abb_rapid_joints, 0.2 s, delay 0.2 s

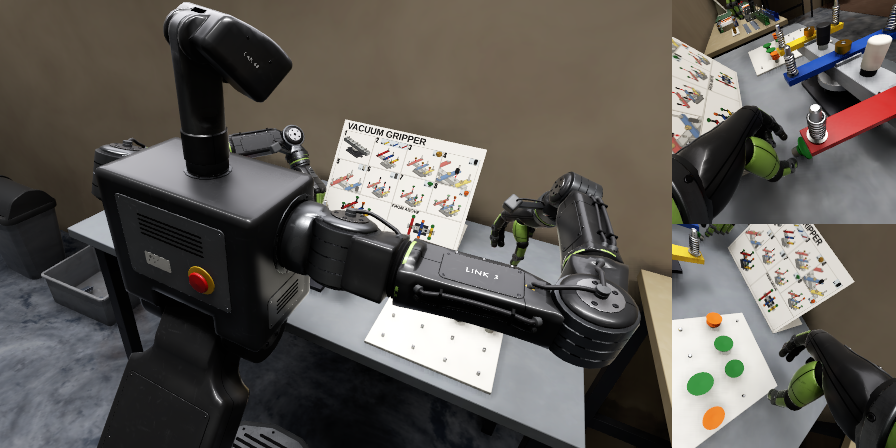R joints 72 89 -65 98 108 -64 -30, 433 -441 150, 0 0 -100, 82 58 0, 54, tips 15 12 124, 24 81 125, 7 82 125, -10 40 66, -22 39 59. L joints 70 25 -69 61 109 -88 -54, 495 98 39, -34 2 -94, 4 100 0, 19, tips 15 -23 124, 16 -70 125, 6 -44 74, -10 -40 66, -22 -39 60. Torso joints 411. Base. Camera -410 -411 660, 77 35 -53, 45 -89 6
T_ROB_R: MoveAbsJ [71.7,89.3,-65.0,98.0,108.2,-63.6,-29.8], vmax, fine, tool0;
T_ROB_R: g_MoveTo 54.3;
T_ROB_R: Set_thumb [14.5,12.2,124.4];
T_ROB_R: Set_index [23.8,81.4,125.4];
T_ROB_R: Set_middle [6.5,81.5,125.3];
T_ROB_R: Set_ring [-9.7,40.2,65.9];
T_ROB_R: Set_little [-21.5,39.3,59.4];
T_ROB_L: MoveAbsJ [70.0,25.5,-68.7,61.0,109.3,-88.0,-54.0], vmax, fine, tool0;
T_ROB_L: g_MoveTo 18.9;
T_ROB_L: Set_thumb [15.0,-23.1,124.5];
T_ROB_L: Set_index [15.6,-70.5,124.9];
T_ROB_L: Set_middle [6.1,-43.5,74.4];
T_ROB_L: Set_ring [-9.8,-40.2,66.3];
T_ROB_L: Set_little [-21.5,-39.4,59.7];
Set_torso [410.6];
Set_base [0.0,0.0,0.0];

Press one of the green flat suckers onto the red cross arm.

T_ROB_R: MoveAbsJ [71.7,89.4,-65.0,98.0,108.3,-63.5,-29.8], vmax, fine, tool0;
T_ROB_R: Set_thumb [14.7,12.4,124.4];
T_ROB_R: Set_index [23.8,81.1,125.4];
T_ROB_R: Set_middle [6.5,81.2,125.3];
T_ROB_R: Set_ring [-9.7,40.2,66.0];
T_ROB_R: Set_little [-21.1,39.1,58.9];
T_ROB_L: MoveAbsJ [69.8,24.5,-69.0,59.8,109.2,-89.2,-56.1], vmax, fine, tool0;
T_ROB_L: g_MoveTo 13.8;
T_ROB_L: Set_thumb [15.0,-29.1,123.0];
T_ROB_L: Set_index [15.6,-67.0,124.4];
T_ROB_L: Set_middle [6.0,-43.5,72.9];
T_ROB_L: Set_ring [-9.8,-40.2,64.8];
T_ROB_L: Set_little [-21.4,-39.4,58.7];
Set_base [0.1,0.0,0.0];
